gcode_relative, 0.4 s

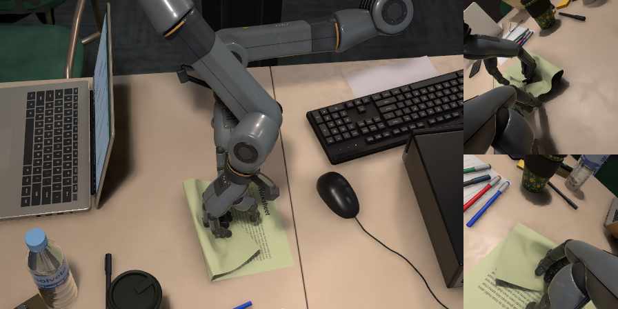R 636 -27 25, -3 36 -93, 22 -91 -36, 41, tips 17 19 124, 26 76 125, 6 76 124, -15 76 121. L 470 -52 25, -16 -1 -99, -98 -10 16, 96, tips 17 13 122, 29 -106 123, 6 -112 124, -18 -107 121. Camera 1333 -56 1202, -59 1 -81, 2 100 0

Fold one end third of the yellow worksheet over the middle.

T1 G91 G1 X12.9 Y4.6 Z-0.4 A0.0 B0.1 C-4.5 S44.8
T2 G91 G1 X0.0 Y0.2 Z0.0
T2 M100 (middle) 0.0 5.4 -0.4
